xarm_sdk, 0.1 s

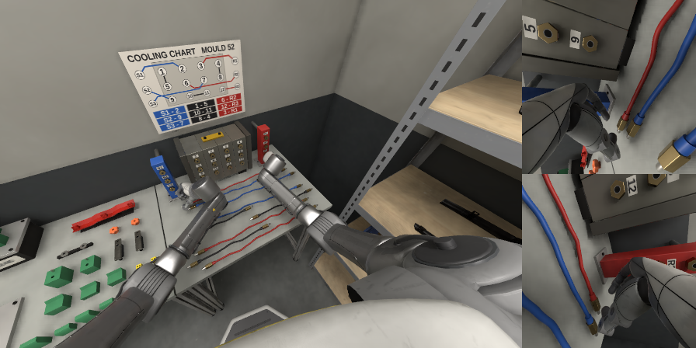R 778 -330 36, 25 -59 -76, 94 33 6, 14, tips 16 29 122, 18 73 123, 7 47 80, -11 44 71. L 682 173 29, -9 64 -76, -99 -15 -2, 15, tips 16 -29 123, 18 -72 123, 7 -47 80, -11 -44 72. Base. Camera 133 -26 710, 65 -22 -73, -32 -95 0
right.set_servo_cartesian([777.8, -330.3, 36.3, 175.7, 39.9, 106.2])
right.set_gripper_position(116)
right.move_thumb(16.2, 29.3, 122.0)
right.move_index(17.6, 72.5, 123.3)
right.move_middle(7.0, 46.7, 79.9)
right.move_ring(-10.8, 43.6, 71.4)
left.set_servo_cartesian([681.5, 173.1, 28.6, -178.9, 40.2, -80.5])
left.set_gripper_position(120)
left.move_thumb(16.0, -28.7, 122.6)
left.move_index(17.8, -72.3, 123.4)
left.move_middle(6.7, -46.7, 80.3)
left.move_ring(-10.6, -43.6, 71.6)
base.move(0.0, 0.0, 0.0)

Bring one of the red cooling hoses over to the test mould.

right.set_servo_cartesian([777.8, -330.3, 36.3, 175.7, 39.9, 106.3])
right.set_gripper_position(117)
right.move_thumb(16.0, 29.3, 121.9)
right.move_index(17.5, 72.2, 123.3)
right.move_middle(6.9, 47.2, 80.1)
right.move_ring(-10.8, 43.3, 71.2)
left.set_servo_cartesian([680.2, 178.3, 26.6, -179.8, 40.0, -80.6])
left.set_gripper_position(122)
left.move_thumb(16.1, -28.7, 122.6)
left.move_index(17.7, -72.4, 123.5)
left.move_middle(6.4, -46.8, 80.1)
left.move_ring(-10.6, -43.6, 71.2)
base.move(0.1, 0.0, 0.0)
